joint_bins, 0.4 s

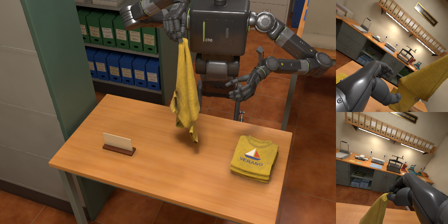R joints 113 28 -64 99 57 -105 87, 504 -97 595, 43 20 -88, 85 -41 32, 0, tips 16 42 125, 22 54 127, 3 48 126, -12 47 121, -28 49 109. L joints 33 58 -40 134 22 -37 124, 449 102 342, 31 -91 -26, -95 -31 -5, 57, tips 15 -11 124, 21 -83 126, 4 -83 126, -13 -84 121, -28 -85 109. Torso joints 360. Base. Camera 1717 157 1260, -75 -20 -64, -22 98 -5

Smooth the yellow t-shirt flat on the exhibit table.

152 116 93 114 136 120 169 0 128 128 128 128 128 128 128 128 128 128 128 128 128 128 128 112 114 135 138 100 111 140 152 128 128 128 128 128 128 128 128 128 128 128 128 128 128 128 127 128 128 128
